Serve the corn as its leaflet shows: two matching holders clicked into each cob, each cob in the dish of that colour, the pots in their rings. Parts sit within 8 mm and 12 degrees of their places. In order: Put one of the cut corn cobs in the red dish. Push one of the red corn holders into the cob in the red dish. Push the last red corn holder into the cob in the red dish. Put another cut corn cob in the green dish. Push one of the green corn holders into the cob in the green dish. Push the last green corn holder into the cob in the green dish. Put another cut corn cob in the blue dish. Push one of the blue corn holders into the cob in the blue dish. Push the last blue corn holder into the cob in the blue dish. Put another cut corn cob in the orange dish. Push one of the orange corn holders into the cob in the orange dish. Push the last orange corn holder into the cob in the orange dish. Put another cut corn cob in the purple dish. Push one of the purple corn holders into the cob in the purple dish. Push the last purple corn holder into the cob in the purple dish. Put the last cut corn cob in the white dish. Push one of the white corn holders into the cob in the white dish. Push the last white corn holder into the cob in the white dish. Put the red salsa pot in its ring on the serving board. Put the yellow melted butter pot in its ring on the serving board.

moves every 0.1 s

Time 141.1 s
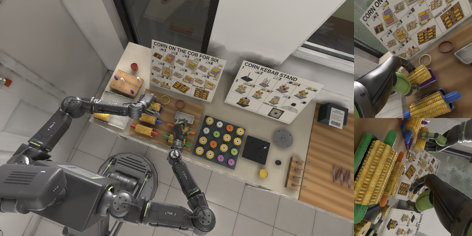C575 R510761308569547554438500579026t515527624i524567625m506568625r490540566l479539560e522707200 L457771341503600500471501404039t515479624i524425626m507425625r490458556l478458551e372717319

L499519499
L499515500
L499509500
L498505499
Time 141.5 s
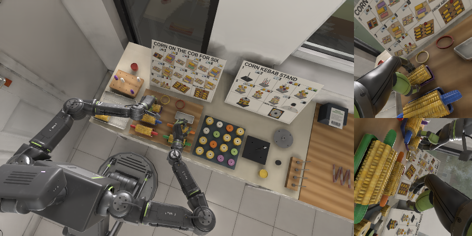C575 R510761308569547554438500579026t515527624i524567625m506568625r490540566l479539560e522707200 L457778341503600500471500404039t515479624i524425626m507425625r490458556l478458551e372722318

L499501499
L499499500
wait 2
Lt501488498i499506499m499506498
Lt499500500i500501500m500501500
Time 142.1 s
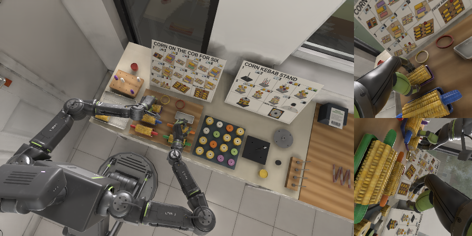C575 R510761308569547554438500579026t515527624i524567625m506568625r490540566l479539560e522707200 L457778341503600500471501404039t515479624i524425626m507425625r490458556l478458551e372722318

Lt500502500i500498500m500498500
Lt500504500i500496500m500496500
Lt500507500i500493500m500493500r500501502l500501501
Lt500507500i500496500m500495500r500503503l500500503
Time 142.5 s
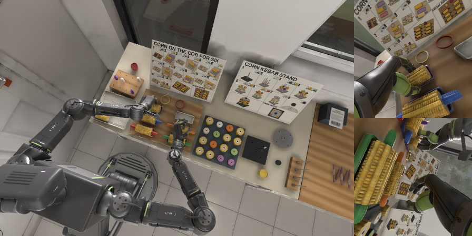C575 R510761308569547554438500579026t515527624i524567625m506568625r490540566l479539560e522707200 L457778341503600500471501404046t515482625i524422626m507422625r490458556l478458551e372722318

Lt500504500m500498500r500501506l500501503
Lm500501500r500501504l501502506
Li500501500r500500503
L499498499r500500502l500500503
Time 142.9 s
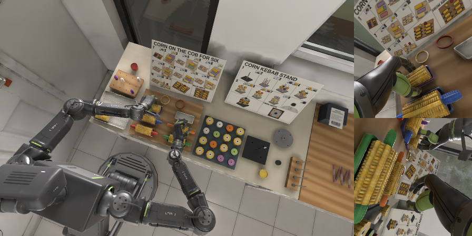C575 R510761308569547554438500579026t515527624i524567625m506568625r490540566l479539560e522707200 L457778341503600500471501404054t515488625i524419626m507419626r490460562l479461557e372722318

R493498503 L499492499r500500502l500500502
R482498511e503503520 L499483499r500500502e502490502
R470499520 L495475502t500499500r500500502e498485505
R462498526 L489471507r500500502e491483508
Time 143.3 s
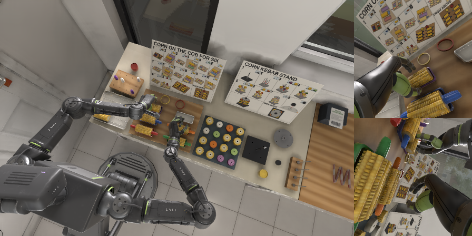C575 R503761313569547554438500579026t515527624i524567625m506568625r490540566l479539560e523709208 L457772341503600500471501404054t515488625i524419626m507419626r490460564l478461559e371718319

R458499527 L480475514t500497500i500501500m500502500
R456498528 L469484521t501490499i500505499m500505499r500500499l501500499
R456498529 L462491527t500497500i500501500m500502500r500500501l501500500
R456498529 L458495530t501490499i499506499m500506499r500499499l500500499
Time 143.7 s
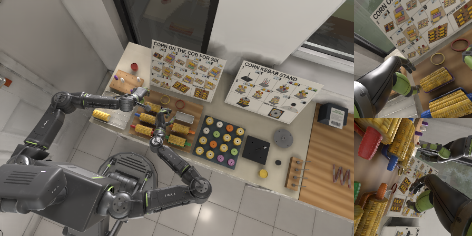C575 R484761324569547554438500579026t515527624i524567625m506568625r490540566l479539560e520715230 L445765350503600500471501404044t515481624i524422625m507423625r490460565l479461559e359715324

R457499528e482511554 L457496531t500499500i500502500m500501500r500500501l500500501e461495508
R457498528e478510551 L458496531t500490498i500506499m499505499r500500499l500500499
R457498528501500500500e474510549 L458496531t499500500i500501500m500501500r500500501l500500501
R456499528e470510547 L457497531t500492499i500504500m500504500r500500499l500500499
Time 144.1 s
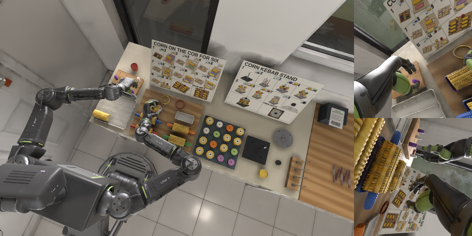C575 R466761337570547554439500579026t515527624i524567625m506568625r490540566l479539560e510720252 L426763363503600500471501404033t515475623i524427625m506427625r490460565l479461559e342713326

R456498528e468507544 L457496530500500501500t500502501i500500501m500500501r500500501l500500501
R457499528e465506541 L457496530t501493499i500504500m500504500r500500499l500500499
R457499528 L457496531t500501500i500501500m500501500r500500501l500500501
R457498528 L457496531t500493499i500505499m500505499r500500499l500500499
